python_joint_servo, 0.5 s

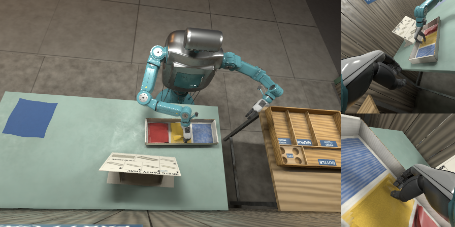R joints 77 18 -77 97 38 -83 64, 549 -15 827, -6 -1 -100, 98 18 -7, 15, tips 15 32 124, 21 61 126, 4 63 125. L joints -2 64 41 116 102 -77 -28, 430 395 991, 20 -19 -96, -71 65 -28, 27, tips 15 -26 124, 21 -68 125, 4 -68 125. Torso joints 223. Base. Camera 960 -275 2076, -42 11 -90, 0 99 13
right.servo_j([1.349, 0.316, -1.345, 1.696, 0.656, -1.442, 1.125])
right.gripper.move(0.015)
right.move_thumb(0.015, 0.032, 0.124)
right.move_index(0.021, 0.061, 0.126)
right.move_middle(0.004, 0.063, 0.125)
left.servo_j([-0.028, 1.120, 0.716, 2.017, 1.789, -1.336, -0.493])
left.gripper.move(0.027)
left.move_thumb(0.015, -0.026, 0.124)
left.move_index(0.021, -0.068, 0.125)
left.move_middle(0.004, -0.068, 0.125)
torso.move(0.223)
base.move(0.000, 0.000, 0.000)

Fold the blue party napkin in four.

right.servo_j([1.399, 0.345, -1.339, 1.787, 0.666, -1.476, 1.151])
right.gripper.move(0.014)
right.move_index(0.021, 0.061, 0.125)
right.move_middle(0.004, 0.061, 0.125)
left.move_middle(0.005, -0.068, 0.126)
